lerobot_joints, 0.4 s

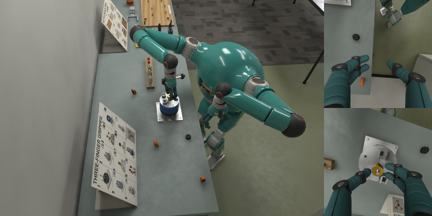R joints 136 68 -77 127 115 -89 17, 374 -106 151, -1 0 -100, 31 95 0, 31, tips 0 -24 145, 12 24 147, -12 23 146. L joints 134 87 -73 133 -61 94 -137, 358 198 172, 0 0 -100, -82 57 0, 40, tips 0 29 145, 12 -28 147, -12 -28 146. Torso joints 334. Base. Camera 1030 564 1153, -43 -48 -77, -75 66 0
{"right_j1.pos": 136.1, "right_j2.pos": 67.8, "right_j3.pos": -77.1, "right_j4.pos": 126.9, "right_j5.pos": 115.2, "right_j6.pos": -88.7, "right_j7.pos": 17.1, "right_grip.pos": 24, "right_thumb_x.pos": 0.0, "right_thumb_y.pos": -24.3, "right_thumb_z.pos": 145.1, "right_index_x.pos": 11.5, "right_index_y.pos": 23.9, "right_index_z.pos": 146.7, "right_middle_x.pos": -11.5, "right_middle_y.pos": 23.2, "right_middle_z.pos": 146.2, "left_j1.pos": 134.4, "left_j2.pos": 86.8, "left_j3.pos": -72.7, "left_j4.pos": 133.3, "left_j5.pos": -60.6, "left_j6.pos": 94.1, "left_j7.pos": -136.8, "left_grip.pos": 31, "left_thumb_x.pos": 0.0, "left_thumb_y.pos": 28.8, "left_thumb_z.pos": 145.4, "left_index_x.pos": 11.5, "left_index_y.pos": -28.0, "left_index_z.pos": 146.8, "left_middle_x.pos": -11.5, "left_middle_y.pos": -27.8, "left_middle_z.pos": 146.1, "t1.pos": 333.9, "forward.pos": 0.0, "left.pos": 0.0, "turn_left.pos": 0.0}

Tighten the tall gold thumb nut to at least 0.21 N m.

{"right_j1.pos": 131.5, "right_j2.pos": 66.9, "right_j3.pos": -70.9, "right_j4.pos": 126.7, "right_j5.pos": 114.2, "right_j6.pos": -92.4, "right_j7.pos": -36.0, "right_grip.pos": 24, "right_thumb_x.pos": 0.0, "right_thumb_y.pos": -24.5, "right_thumb_z.pos": 145.1, "right_index_x.pos": 11.5, "right_index_y.pos": 23.7, "right_index_z.pos": 146.8, "right_middle_x.pos": -11.5, "right_middle_y.pos": 22.5, "right_middle_z.pos": 146.2, "left_j1.pos": 134.7, "left_j2.pos": 86.8, "left_j3.pos": -72.5, "left_j4.pos": 133.2, "left_j5.pos": -60.4, "left_j6.pos": 94.3, "left_j7.pos": -136.7, "left_grip.pos": 32, "left_thumb_x.pos": 0.0, "left_thumb_y.pos": 28.7, "left_thumb_z.pos": 145.5, "left_index_x.pos": 11.5, "left_index_y.pos": -28.1, "left_index_z.pos": 146.1, "left_middle_x.pos": -11.5, "left_middle_y.pos": -28.2, "left_middle_z.pos": 146.2, "t1.pos": 332.2, "forward.pos": -0.2, "left.pos": 0.0, "turn_left.pos": 0.0}
